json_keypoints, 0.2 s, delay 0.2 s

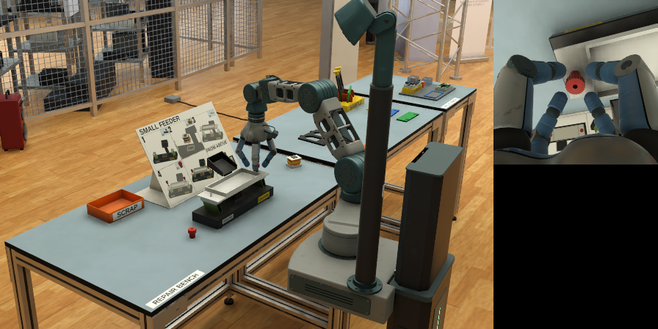R 539 -311 134, 0 0 -100, 90 44 0, 42, tips 0 -30 158, 30 0 157, 0 31 158, -31 0 158. Base. Camera -512 1510 995, 47 -79 -38, -86 -51 0
{"arm": {"points": [538.5, -310.7, 253.9, 511.1, -324.5, 133.9, 566.6, -297.5, 134.0], "thumb": [0.0, -30.1, 157.5], "index": [30.1, 0.0, 157.2], "middle": [0.0, 30.6, 157.5], "ring": [-30.5, 0.0, 157.6]}, "base": [0.0, 0.0, 0.000]}

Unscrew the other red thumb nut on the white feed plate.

{"arm": {"points": [539.5, -311.3, 254.1, 512.4, -297.0, 134.1, 566.4, -326.9, 134.2], "thumb": [0.0, -29.8, 157.2], "index": [30.5, 0.0, 157.2], "middle": [0.0, 31.2, 156.8], "ring": [-30.4, 0.0, 157.6]}}
